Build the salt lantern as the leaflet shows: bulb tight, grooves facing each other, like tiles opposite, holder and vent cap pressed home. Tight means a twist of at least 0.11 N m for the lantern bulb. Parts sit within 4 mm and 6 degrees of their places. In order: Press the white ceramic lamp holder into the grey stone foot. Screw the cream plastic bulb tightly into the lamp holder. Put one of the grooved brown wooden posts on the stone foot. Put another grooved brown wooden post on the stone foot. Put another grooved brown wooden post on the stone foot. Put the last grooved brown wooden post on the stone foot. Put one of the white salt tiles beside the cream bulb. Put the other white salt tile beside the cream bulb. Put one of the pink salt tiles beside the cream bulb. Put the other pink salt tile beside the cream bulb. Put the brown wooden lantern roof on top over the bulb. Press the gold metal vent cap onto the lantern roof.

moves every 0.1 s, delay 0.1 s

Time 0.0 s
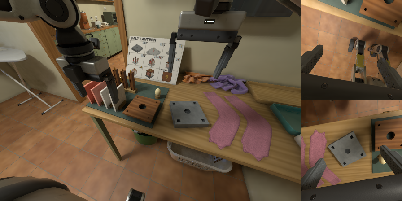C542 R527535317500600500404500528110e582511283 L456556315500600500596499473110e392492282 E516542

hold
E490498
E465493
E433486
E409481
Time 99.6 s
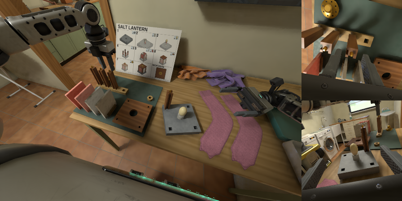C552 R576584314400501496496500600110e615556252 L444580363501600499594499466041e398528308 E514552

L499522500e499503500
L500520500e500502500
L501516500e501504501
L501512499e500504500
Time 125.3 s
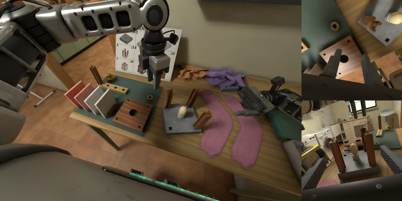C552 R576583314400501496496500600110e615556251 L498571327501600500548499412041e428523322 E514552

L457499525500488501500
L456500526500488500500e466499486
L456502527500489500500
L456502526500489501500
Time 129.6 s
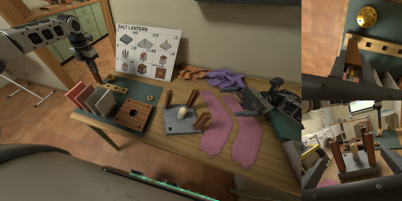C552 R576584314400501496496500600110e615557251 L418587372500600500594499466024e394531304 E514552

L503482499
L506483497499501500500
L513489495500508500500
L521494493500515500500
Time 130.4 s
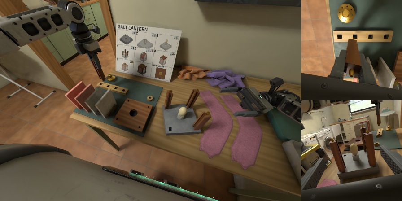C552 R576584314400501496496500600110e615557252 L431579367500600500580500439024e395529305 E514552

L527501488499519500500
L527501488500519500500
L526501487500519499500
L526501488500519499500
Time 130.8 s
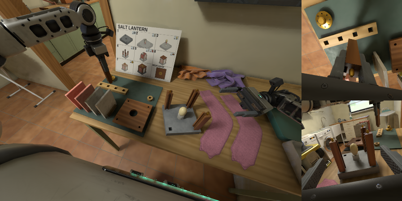C552 R576584314400501496496500600110e615557252 L442579362500600499562500422024e396529306 E514552

L526501489500518500500
L526501489500518500500
L527501488500519500500e511497507
L527501487500519500500
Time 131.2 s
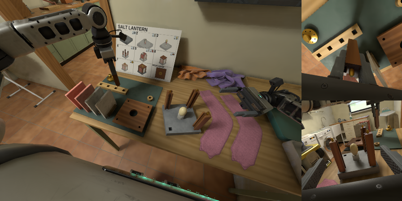C552 R576584314400501496496500600110e615557252 L453579357500600499537500407024e400530309 E514552

L526500484500519500500
L525500482500518500500
L524501480499518500500
L522501479499519500500
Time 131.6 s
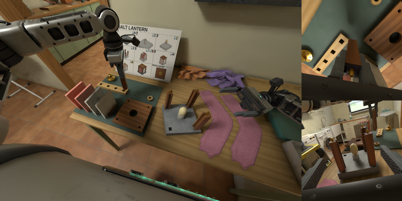C552 R576584314400501496496500600110e615557252 L465580350499600500509500400024e404529312 E514552

L522500478500519499500
L522499478500518499500
L522500479500518500500
L522501480500519500500e513497506
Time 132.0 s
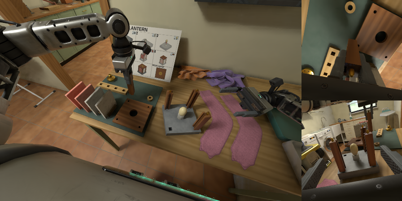C552 R576584314400501496496500600110e615557252 L476580339500600500476500403024e409530315 E514552

L521501479500519500500
L520500478500519500500
L520500478500519500500
L522500478499518500500
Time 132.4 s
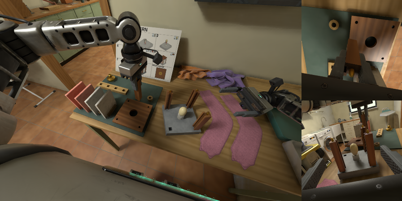C552 R576584314400501496496500600110e615557252 L484580331499600500452500412024e414529317 E514552

L523500478499518500500
L524501478500519500500
L525501477500519499500
L525501477500518499500
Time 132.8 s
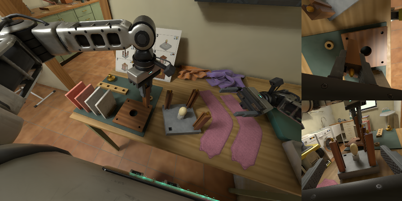C552 R576584314400501496496500600110e615557252 L495580320499600500426499432024e425530321 E514552

L524501479500518500500
L523501480500519500500e526497505
L522500480500519500500
L521500479500518500500
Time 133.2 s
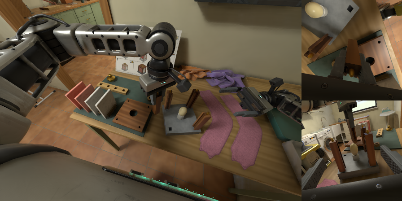C552 R576584314400501496496500600110e615557252 L505581311499600500412499453024e434530323 E514552

L521500479500518500500
L521500479500519500500
L519502481500518499500
L516504485500516499500
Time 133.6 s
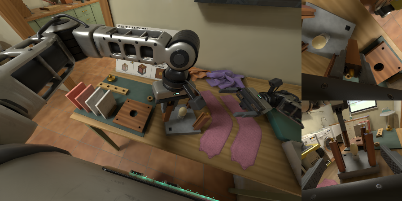C552 R576584314400501496496500600110e614557252 L514582302499600501402499480024e446530324 E514552

L511507490500509500500
L507509495
L503510498
L500510499
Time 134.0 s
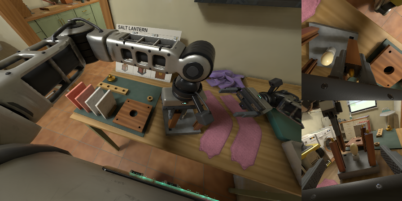C552 R576584314400501496496500600110e614557252 L520585297499600501400499495024e453532323 E514552

L500508499
L500505500
hold
hold
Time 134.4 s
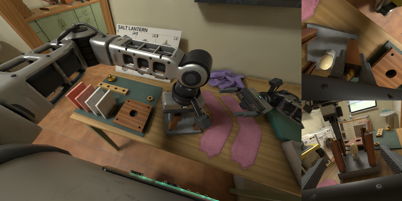C552 R576584314400501496496500600110e615557252 L520588297500600501400500495024e453534323 E514552

hold
L500500500
L500500500499501500500
L500501500
L500503500
L500504500
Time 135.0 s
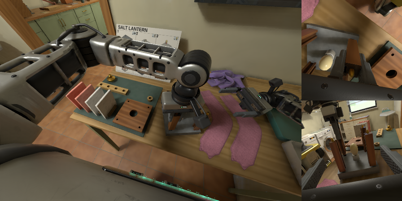C552 R576584314400501496496500600110e615557252 L520588297500600500400500496024e453534323 E514552

L501504500
L501504500
L500503500
L500502500500500499500
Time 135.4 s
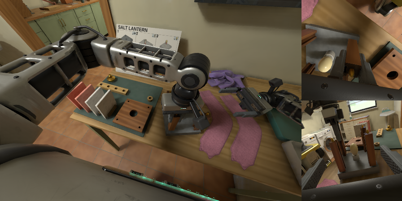C552 R576584314400501496496500600110e615557252 L520590297499600500400499495024e453535323 E514552

L501501500
L501501500
hold
hold
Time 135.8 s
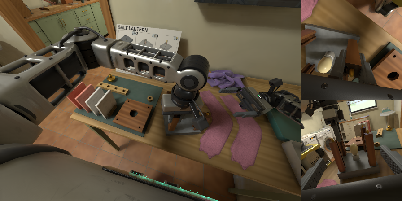C552 R576584314400501496496500600110e615557252 L520591297500600500400500495024e453535323 E514552

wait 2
L500501500
L500502501
L500503501
L501504501
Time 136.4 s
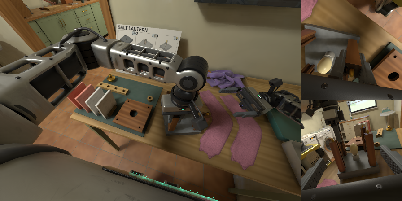C552 R576584314400501496496500600110e615557252 L520592297500600500400500495024e453536323 E514552

L501504500
L501503500
L500502500
L500502500
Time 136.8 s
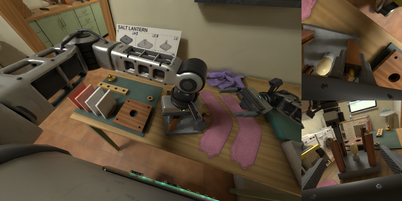C552 R576584314400501496496500600110e615557252 L520593297500600500400500495024e453537323 E514552

hold
hold
L500501500500500500517
L500500500
hold
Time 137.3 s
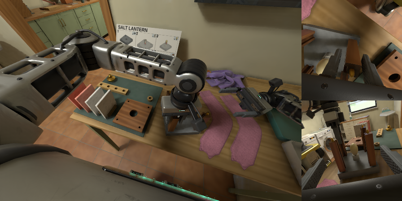C552 R576584314400501496496500600110e615557252 L520593297500600500400500495041e453537323 E514552

hold
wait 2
L500497499
L500493499
L500487499
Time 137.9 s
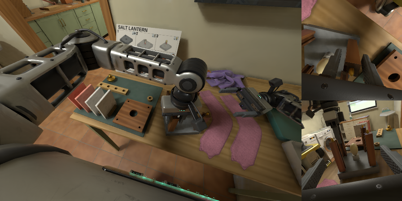C552 R576584314400501496496500600110e615557252 L520592297500600500400500495041e453536323 E514552

L500482499
L500478499
L500475499e501484501
L499475499e500483500
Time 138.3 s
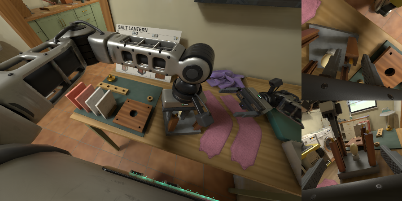C552 R576584314400501496496500600110e615557252 L520582296500600500400500496041e453531323 E514552

L497477501
L488483505500502500500
L477489509500504500500
L465496514500505500500
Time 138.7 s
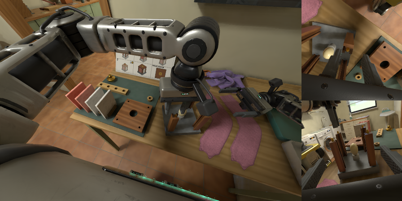C552 R576585314400501496496500600110e614557252 L516575298500600500400500498041e450527323 E514552

L457501518500506500500
L454505518500507500500
L455506516500507501500
L456505516500507501500
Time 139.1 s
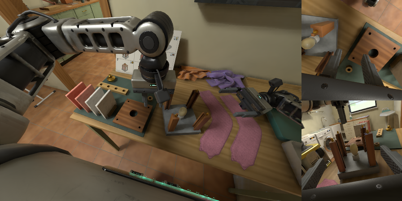C552 R576584314400501496496500600110e615557252 L497575305501600500400501507041e430528322 E514552

L456504516500507501500
L455505517500506500500
L456506518500506500500
L457505519500507501500
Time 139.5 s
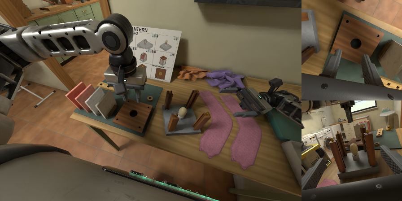C552 R576584314400501496496500600110e615557252 L475578314501600500402501518041e403532312 E514552

L457504519500507501500
L457503519501507500500
L457502518501507500500
L459505515500506501500
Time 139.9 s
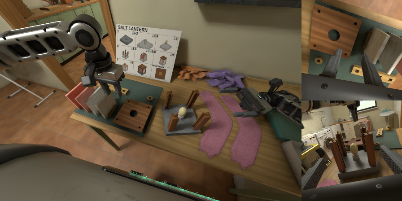C552 R576584314400501496496500600110e615557252 L458579321500600501404500528041e391532302 E514552

L464509513500506501500
L477513508
L489517503
L497520501
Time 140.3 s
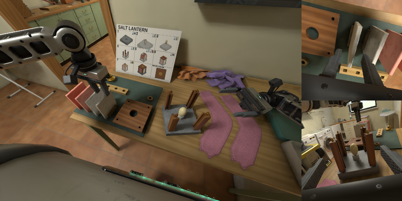C552 R576584314400501496496500600110e615557252 L445585326500600500406500534041e382533291 E514552

L499522500
L500520500
L500516500
L500511500
